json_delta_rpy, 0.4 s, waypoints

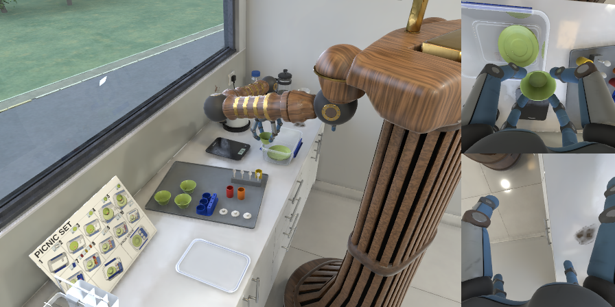R 607 -425 119, -1 2 -100, 90 -43 -2, 195, tips 0 -110 179, 146 0 158, 0 110 179, -146 0 157. L 627 19 168, -1 0 -100, -98 20 1, 71, tips 0 46 178, 45 0 178, 0 -45 178, -46 0 178. Base. Camera -478 1032 1102, 67 -47 -57, -59 -81 -2

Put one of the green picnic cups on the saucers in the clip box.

{"right": {"position": {"x": 0.0, "y": 0.4, "z": 0.3}, "rotation": {"roll": 0.0, "pitch": -0.1, "yaw": 0.0}, "thumb": {"thumb_x": 0.0, "thumb_y": -0.6, "thumb_z": 0.0}, "index": {"index_x": -0.8, "index_y": 0.3, "index_z": 0.4}, "middle": {"middle_x": 0.0, "middle_y": 0.3, "middle_z": 0.4}, "ring": {"ring_x": 0.8, "ring_y": 0.0, "ring_z": 0.7}}, "left": {"position": {"x": -18.2, "y": -88.5, "z": -7.9}, "rotation": {"roll": -0.3, "pitch": -0.3, "yaw": -3.8}, "grip": 0.29, "thumb": {"thumb_x": 0.0, "thumb_y": -8.3, "thumb_z": -2.5}, "index": {"index_x": -12.6, "index_y": -0.1, "index_z": -3.6}, "middle": {"middle_x": 0.0, "middle_y": 13.3, "middle_z": -4.3}, "ring": {"ring_x": 12.5, "ring_y": -0.1, "ring_z": -3.6}}, "base": {"forward": -0.1, "left": 0.2, "turn_left": 0.0}}
